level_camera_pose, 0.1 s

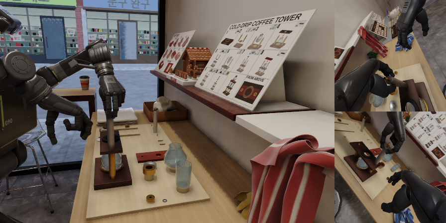R -274 248 592, 0 100 1, 83 0 56, 63, tips 15 8 125, 24 85 126, 6 86 126, -10 40 66, -22 39 59. L -201 228 758, 0 100 1, -57 -1 82, 18, tips 15 -29 124, 24 -62 125, 7 -63 125, -10 -41 57, -21 -40 52. Base. Camera 1281, 1 27 96, 100 -2 0
R431562398500600501583500556063t500500500i500500500m500500500r500500500l500500500 L450557440500600501443499582018t500500500i500500500m500500500r500500500l500500500 B500500500

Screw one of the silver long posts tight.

R431562398500600501583500557063t500499500l500500499 L450557440500600500479500598003t499490497i499506498m500505498r499499499
